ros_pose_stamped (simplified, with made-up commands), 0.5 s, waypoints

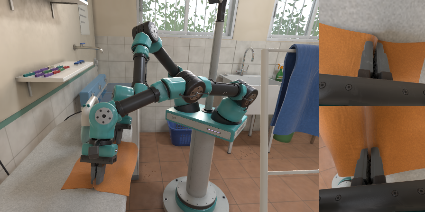R 728 -69 903, 41 25 -88, 54 -84 2, 3. L 905 53 900, 37 24 -90, 55 -83 1, 3. Camera 1158 467 1308, -75 -56 -35, -61 79 3
right_pose: {position: {x: 0.7279, y: -0.0687, z: 0.9026}, orientation: {x: -0.928, y: -0.276, z: -0.241, w: 0.063}}
right_gripper: {position: 0.0033}
left_pose: {position: {x: 0.9050, y: 0.0530, z: 0.9000}, orientation: {x: -0.933, y: -0.283, z: -0.214, w: 0.062}}
left_gripper: {position: 0.0031}

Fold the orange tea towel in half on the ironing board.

right_pose: {position: {x: 0.7362, y: -0.0787, z: 0.9514}, orientation: {x: -0.903, y: -0.320, z: -0.281, w: -0.047}}
right_gripper: {position: 0.0059}
left_pose: {position: {x: 0.9077, y: 0.0540, z: 0.9439}, orientation: {x: -0.910, y: -0.328, z: -0.250, w: -0.046}}
left_gripper: {position: 0.0043}
